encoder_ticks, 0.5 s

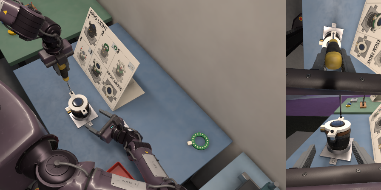R joints 75 64 -124 116 3 36 -134, 329 -36 973, -8 97 -22, 100 8 0, 80. L joints 148 37 -120 131 -67 39 -100, 348 130 1158, 0 0 -100, 98 -18 0, 28. Torso joints 794. Base. Camera 73 -474 1937, 43 32 -85, 64 -77 4
2901,2773,636,3368,2081,2455,519,80,3733,2469,684,3539,1291,2492,908,28,794,0,0,2048

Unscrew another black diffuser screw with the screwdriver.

2901,2772,637,3367,2081,2455,520,80,3721,2470,676,3544,1300,2472,872,0,794,0,0,2048
